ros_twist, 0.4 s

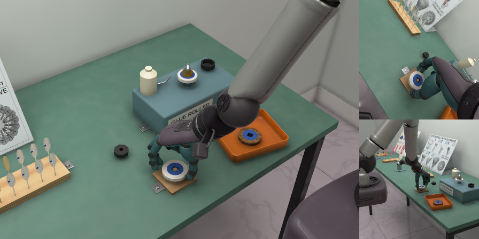R 422 208 31, 0 0 -100, 83 56 0, 63, tips 15 8 124, 24 88 126, 7 85 126, -10 40 66, -21 39 59. Camera -166 581 791, 63 -41 -66, -51 -86 4

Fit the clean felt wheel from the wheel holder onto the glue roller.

twist: {linear: {x: 0.000, y: 0.000, z: 0.000}, angular: {x: 0.00, y: 0.00, z: 0.00}}
gripper: {position: 0.051}
thumb: {thumb_x: 0.000, thumb_y: 0.004, thumb_z: 0.000}
index: {index_x: 0.000, index_y: -0.012, index_z: 0.000}
middle: {middle_x: 0.000, middle_y: -0.017, middle_z: 0.000}
ring: {ring_x: 0.000, ring_y: 0.000, ring_z: 0.000}
little: {little_x: 0.000, little_y: 0.000, little_z: 0.000}
